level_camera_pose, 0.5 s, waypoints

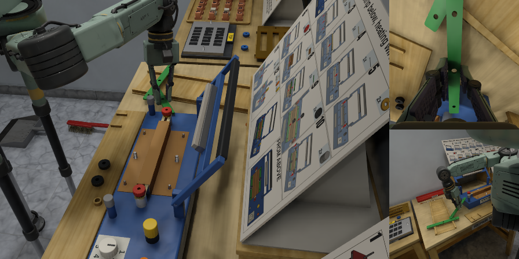R -108 603 867, -4 96 -26, 96 11 27, 19. Base. Camera 660, -2 64 77, 100 4 0
R473651467496596474596511527019 B500500500

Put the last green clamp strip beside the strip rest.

R473644467496597474596511527012
